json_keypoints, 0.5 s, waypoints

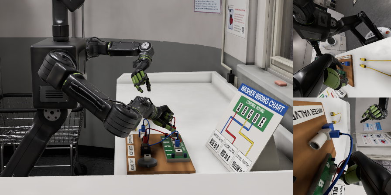R 460 34 927, 74 11 -66, -1 99 15, 3, tips 12 35 124, 16 61 126, 7 45 63, -10 43 56, -22 42 51. L 344 320 1033, 40 -41 -82, 72 69 0, 17, tips 15 -24 125, 15 -70 126, 7 -43 74, -10 -40 66, -22 -39 59. Base. Camera 376 -1820 1478, -1 98 -22, 100 1 0
{"right": {"points": [371.4, 20.9, 1006.5, 460.5, 23.0, 925.3, 460.2, 45.4, 928.7], "thumb": [11.7, 35.1, 124.0], "index": [15.8, 60.6, 126.1], "middle": [6.8, 44.9, 62.8], "ring": [-9.8, 42.8, 55.6], "little": [-21.9, 42.0, 50.6]}, "left": {"points": [296.0, 369.1, 1131.7, 357.0, 332.8, 1033.2, 330.2, 306.9, 1033.2], "thumb": [15.4, -24.2, 124.5], "index": [15.2, -69.7, 125.5], "middle": [6.6, -43.2, 74.3], "ring": [-9.8, -40.5, 65.9], "little": [-21.5, -39.5, 59.3]}, "base": [0.0, 0.0, 0.000]}

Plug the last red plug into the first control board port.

{"right": {"points": [372.2, 19.4, 1000.8, 460.9, 23.2, 919.5, 460.7, 42.9, 922.6], "thumb": [18.0, 61.5, 113.2], "index": [20.7, 32.7, 113.3], "middle": [6.7, 44.4, 62.8], "ring": [-9.9, 42.4, 55.5], "little": [-21.5, 41.8, 50.9]}, "left": {"points": [296.0, 368.9, 1131.8, 356.9, 332.6, 1033.2, 330.2, 306.8, 1033.2], "thumb": [15.6, -23.6, 124.5], "index": [15.2, -69.9, 125.6], "middle": [6.6, -43.3, 74.5], "ring": [-9.8, -40.5, 65.7], "little": [-21.4, -39.4, 59.0]}, "base": [0.1, 0.0, 0.000]}
